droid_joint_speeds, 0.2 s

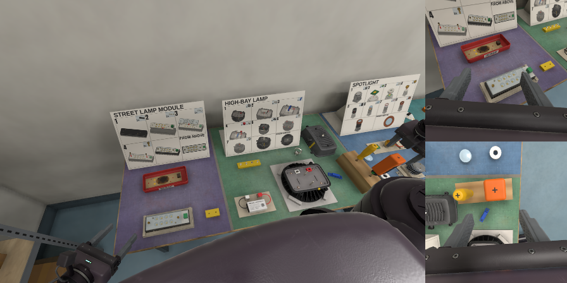R joints 78 105 -96 63 -68 0 147, 194 -791 279, -3 -22 -97, -99 12 0, 71. L joints -1 87 -74 127 29 1 -138, 321 193 211, 65 -57 -50, -66 -75 0, 77. Torso joints 937. Base. Head -22 53. Camera 121 -30 817, 56 -22 -80, -37 -93 0

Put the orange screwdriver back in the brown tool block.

done
